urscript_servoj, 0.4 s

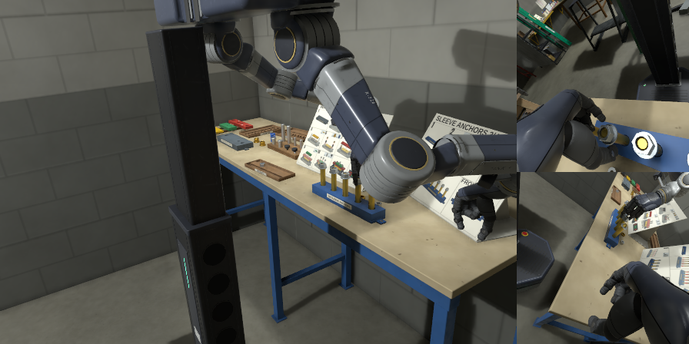R joints 85 50 -80 68 86 -90 -102, 376 -406 143, 0 0 -100, 14 99 0, 23, tips 16 20 124, 15 73 125, 7 43 74, -10 41 66, -21 39 60. L joints 13 60 -90 52 102 -79 -106, 433 17 119, 0 1 -100, 76 65 1, 26, tips 15 -18 125, 15 -75 126, 7 -43 74, -10 -40 66, -21 -39 60. Torso joints 807. Base. Camera -359 -833 595, 42 83 -35, 87 -48 -8
servoj([1.4750, 0.8803, -1.3936, 1.1840, 1.4992, -1.5787, -1.7811]) # right
rq_move(193) # right
set_thumb([0.016, 0.020, 0.124]) # right
set_index([0.015, 0.073, 0.125]) # right
set_middle([0.007, 0.043, 0.074]) # right
set_ring([-0.010, 0.041, 0.066]) # right
set_little([-0.021, 0.039, 0.060]) # right
servoj([0.2259, 1.0392, -1.5790, 0.9016, 1.7883, -1.3814, -1.8565]) # left
rq_move(187) # left
set_thumb([0.015, -0.018, 0.125]) # left
set_index([0.015, -0.075, 0.126]) # left
set_middle([0.007, -0.043, 0.074]) # left
set_ring([-0.010, -0.040, 0.066]) # left
set_little([-0.021, -0.039, 0.060]) # left
set_torso([0.807])
set_base([0.000, 0.000, 0.0000])

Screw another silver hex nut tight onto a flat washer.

servoj([1.4721, 0.8789, -1.3939, 1.1750, 1.4986, -1.5757, -1.7877]) # right
rq_move(194) # right
servoj([0.5748, 0.9343, -1.6965, 1.3027, 1.5388, -0.9234, -1.0587]) # left
rq_move(186) # left
set_middle([0.006, -0.043, 0.074]) # left
set_little([-0.021, -0.039, 0.059]) # left
set_torso([0.809])
set_base([0.000, 0.000, -0.0002])
